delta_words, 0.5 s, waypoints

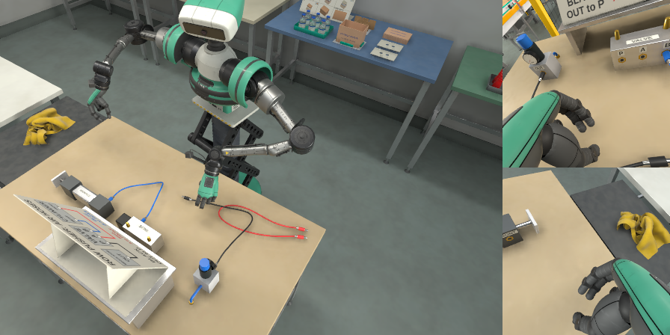R -629 979 1163, 33 90 -27, -94 34 -1, 25, tips 15 27 124, 24 67 125, 6 67 125, -10 40 66, -22 40 59. L -161 1094 795, -22 97 10, 8 -8 99, 25, tips 15 -27 124, 24 -67 125, 6 -67 125, -10 -40 66, -22 -39 59. Base. Camera 1184, 3 74 67, 100 -4 0

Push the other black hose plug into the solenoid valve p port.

R right 0 close 1t500500500i500500500m500501501r500500500l501500499 L left 26 down 6 away 41 tipaway 3 cw 16 tipleft 3 close 1t500500500i500500500m500500500r500500499l500500500 B500500500
